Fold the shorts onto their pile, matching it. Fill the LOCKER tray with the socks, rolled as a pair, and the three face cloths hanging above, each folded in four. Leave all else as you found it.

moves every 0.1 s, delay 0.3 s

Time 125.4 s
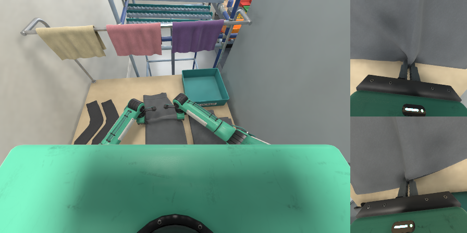C563 R506696343500600494492506600006e576640285 L444695339500600500507500400007e402647256 E500562

R500483500505500500500 L500482499505500501500
R500482500505500500500 L500482499504500501500
R501482499505500500500 L501482499504500500500
R501482499505500501500e503501498 L501483500505500500500
R500482499504500501500 L500482499505500501500
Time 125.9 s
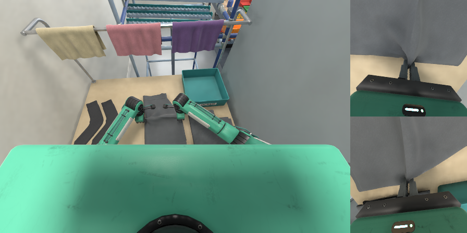C563 R506688343500600505492495600006e580640284 L444687339499600505508505400006e400647255 E500562

R500482499504500500500 L500482499505500501500e494497501
R500482499505500500500 L500482499504500500500
R501484499505500500500 L500484499504500500500
R501490499 L501490499
L501496499
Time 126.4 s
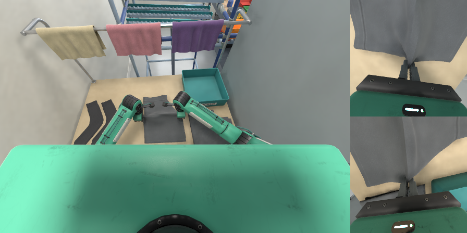C563 R506678343499599513493487599006e582640284 L444678339498599514507514401006e398646254 E500562

hold
hold
hold
hold
R501498499 L501498499
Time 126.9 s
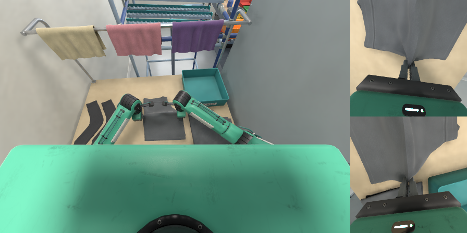C563 R506674343499599517493483598006e583640284 L444674339498599517508517402006e397646254 E500562

R501495499e500496500 L501495499e500496501
R501488500e500489500 L500488499e499489501
R500481499e500482500 L500481499e500482501
R500476499e500478501 L500475499e500479501
R500471499e500477502 L501471499e501478503
R501474499e500478502 L501474499e500479502
